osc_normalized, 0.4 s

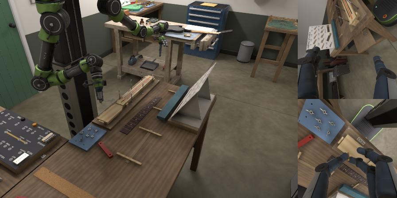R 275 -178 1039, 0 0 -100, -71 71 0, 8, tips 0 -6 144, 12 31 147, -12 8 144. L 262 717 1047, 47 -72 -52, -47 30 -83, 126, tips 0 75 145, 12 -74 147, -12 -74 147. Base. Camera 1026 -968 1787, -39 72 -57, 88 48 2

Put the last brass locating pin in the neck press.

[0.000, -0.006, -0.001, 0.000, 0.000, 0.000, 1.00, 0.000, 0.000, 0.000, 0.000, 0.000, 0.000, 0.000, 0.000, 0.000, 0.002, -0.003, 0.002, 0.000, 0.000, 0.000, -1.00, 0.000, 0.000, 0.000, 0.000, 0.000, 0.000, 0.000, 0.000, 0.000, 0.086, 0.421, 0.001]
